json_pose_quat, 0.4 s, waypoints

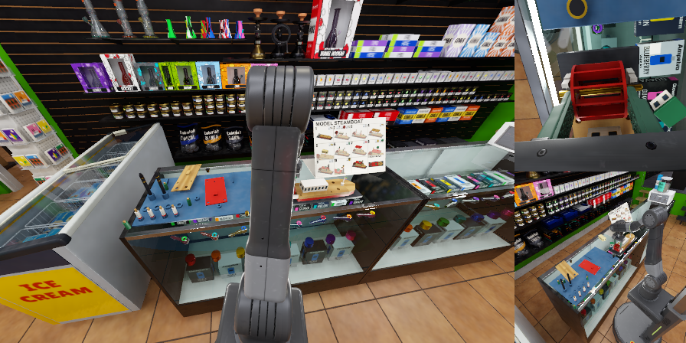R 515 -90 84, 0 0 -100, 98 22 0, 53. Head 4 36. Camera -81 6 579, 81 6 -59, 7 -100 0
{"arm": {"position": [0.515, -0.090, 0.084], "rotation": [0.001, 0.625, 0.780, -0.001], "gripper": 0.053}, "head": [0.069, 0.628]}

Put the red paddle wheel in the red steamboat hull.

{"arm": {"position": [0.515, -0.090, 0.075], "gripper": 0.043}, "head": [0.071, 0.628]}
